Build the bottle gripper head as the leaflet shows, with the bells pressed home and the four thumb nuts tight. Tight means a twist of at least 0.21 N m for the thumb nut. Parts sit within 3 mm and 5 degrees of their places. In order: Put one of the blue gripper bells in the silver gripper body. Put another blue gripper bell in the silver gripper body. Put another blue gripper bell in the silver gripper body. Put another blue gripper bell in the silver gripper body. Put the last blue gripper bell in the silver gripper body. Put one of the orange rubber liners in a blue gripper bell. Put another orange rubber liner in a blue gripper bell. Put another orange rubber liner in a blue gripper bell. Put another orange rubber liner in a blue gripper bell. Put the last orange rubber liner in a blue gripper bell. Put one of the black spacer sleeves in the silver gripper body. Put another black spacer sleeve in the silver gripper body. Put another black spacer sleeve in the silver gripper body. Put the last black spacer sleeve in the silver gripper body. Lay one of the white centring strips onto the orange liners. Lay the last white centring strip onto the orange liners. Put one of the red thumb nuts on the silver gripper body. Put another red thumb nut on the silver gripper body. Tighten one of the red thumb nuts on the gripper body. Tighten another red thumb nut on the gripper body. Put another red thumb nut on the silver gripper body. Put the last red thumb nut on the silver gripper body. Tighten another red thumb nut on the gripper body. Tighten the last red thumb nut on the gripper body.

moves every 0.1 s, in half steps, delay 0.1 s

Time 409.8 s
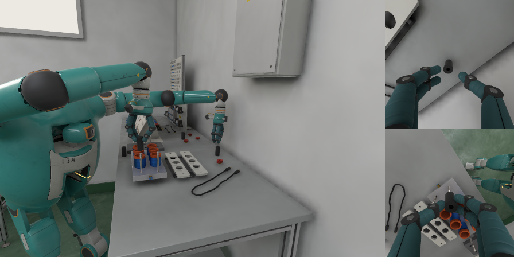C513 R453553431496600500404496527015t500484645i512516646m488515647e416508369 L537575517499600497545503589033t500525646i512476646m488475646e466523538

R500522496 L503544492
R500522498 L502530498
R500512500 L500524500
L498524500t500495499i500503500m500503500
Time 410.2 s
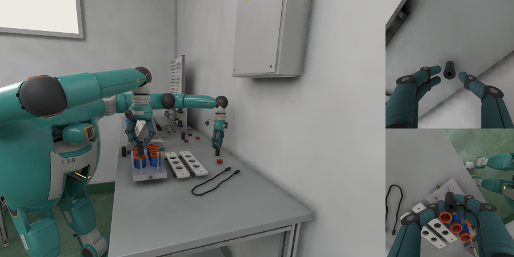C513 R453557430496600502404496527015t500484645i512516646m488515647e416511367 L537584515498600497545503589033t500525646i512476646m488475646e466527537

L500514500500502500500t500488499i500511500m500511500
L500504500m500511500
R500500500 Lt500495500i500504500m500504500
Lt500501500i500499500m500505500
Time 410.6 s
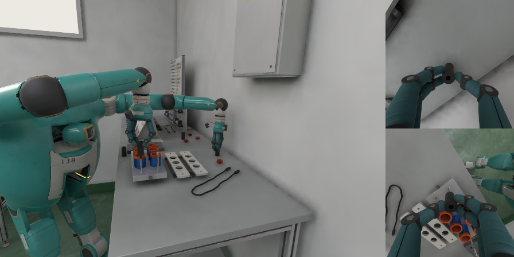C513 R453557430496600502404496527015t500484645i512516646m488515647e416511367 L537586515498600497546503589017t500517646i512482647m488484647e466529537

Lt500495498i500504499m500502499
Lt500490496i500509497m500506498
Lt500488495i500510497m500506497
Lt500491497i500507498m500505498
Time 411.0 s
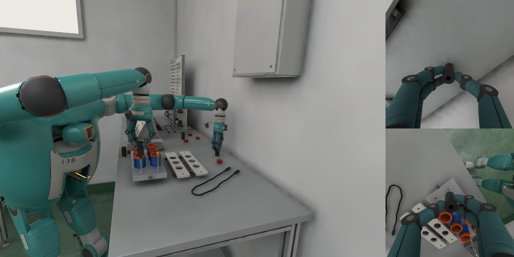C513 R453557430496600502404496527015t500484645i512516646m488515647e416511367 L537587515498600497546503589016t500516645i512483647m488485646e466529537

R500506500 Li500508497m500505498
R500530500
R500558500
R500570498e501534492
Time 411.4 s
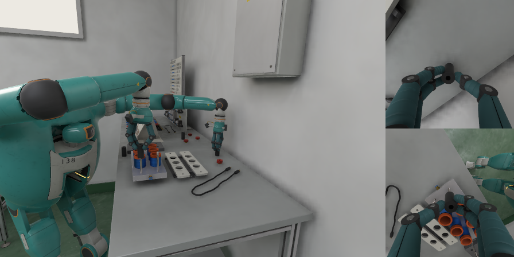C513 R453562430496600502404496527015t500484645i512516646m488515647e416513367 L537586515498600497546503589015t500516645i512483646m488485646e466528537

R500566498e501530492
R500550500e501524494
R500534498t500509497i500493498m500492497 Lt500490496m500506498
R500514498t500503499i500498499m500497499 Li500509497
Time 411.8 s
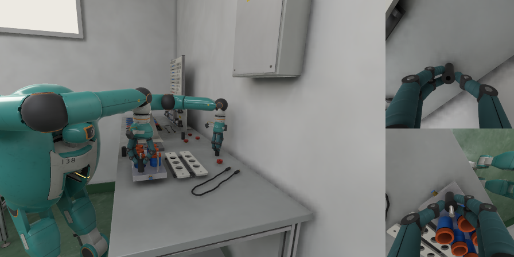C513 R453574430496600502404496527015t500484645i512516646m488515647e417520366 L537587515498600497546503589015t500516645i512483646m488485646e466529537

R500506500500502500500t500499500i500501500m500501500 Lt500489496
Rt500498500i500502500m500502500
Rt500497500i500503500m500503500 Lm500507498
Rt500496500i500504500m500504500
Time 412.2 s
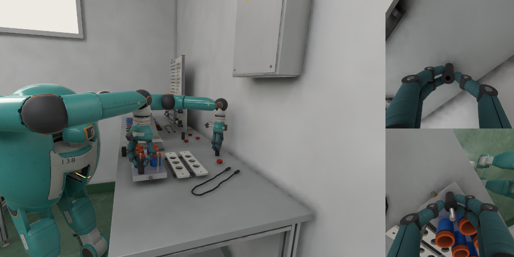C513 R453576430496600502404496528019t500482645i512518647m488517647e417521366 L537586515498600497546503589015t500516645i512483646m488485646e466529538

Li500510497
Rm500504500
R498478498500502500500t500499500m500502500 L496482496500508500500
R496444498500506500500i500499500m500498499 L489456487500522500500
